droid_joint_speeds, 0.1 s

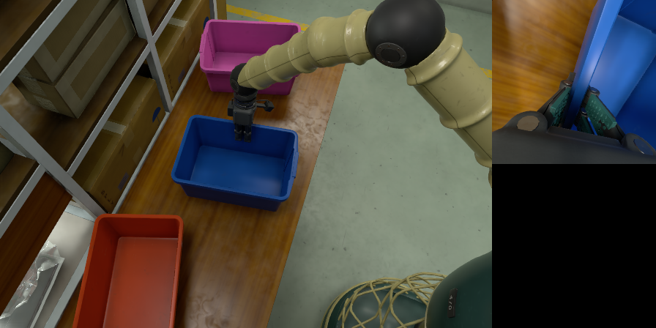R joints 128 5 -13 91 23 -43 -38, 795 -348 92, -3 16 -99, -15 98 16, 2. Torso joints 689. Camera 587 238 1109, 15 -43 -89, -94 -33 0

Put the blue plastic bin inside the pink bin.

[0.06, -0.01, -0.01, 0.01, -0.01, -0.04, 0.01, 1.00, 0.001]
